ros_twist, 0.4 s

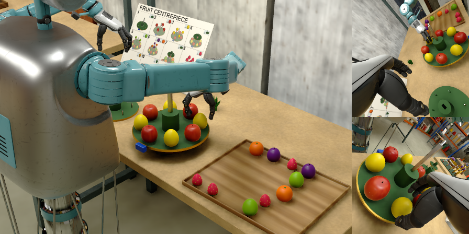R 512 -128 967, 0 0 -100, -37 93 0, 63, tips 15 8 124, 21 86 125, 4 86 125. L 459 241 1126, 0 0 -100, -58 81 0, 84, tips 15 3 124, 21 -95 126, 4 -97 125. Base. Camera -697 -1176 1897, 62 60 -51, 69 -73 -2

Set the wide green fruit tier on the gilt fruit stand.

right_twist: {linear: {x: -0.063, y: -0.114, z: 0.090}, angular: {x: 0.01, y: 0.00, z: -0.39}}
right_gripper: {position: 0.063}
right_thumb: {thumb_x: 0.000, thumb_y: 0.000, thumb_z: 0.000}
right_index: {index_x: 0.000, index_y: 0.000, index_z: 0.000}
right_middle: {middle_x: 0.000, middle_y: 0.000, middle_z: 0.000}
left_twist: {linear: {x: -0.001, y: 0.012, z: -0.086}, angular: {x: 0.00, y: 0.01, z: 0.35}}
left_gripper: {position: 0.070}
left_thumb: {thumb_x: 0.000, thumb_y: -0.022, thumb_z: 0.001}
left_index: {index_x: 0.000, index_y: 0.010, index_z: 0.000}
left_middle: {middle_x: 0.000, middle_y: 0.010, middle_z: 0.000}
cmd_vel: {linear: {x: 0.000, y: 0.000}, angular: {z: 0.000}}
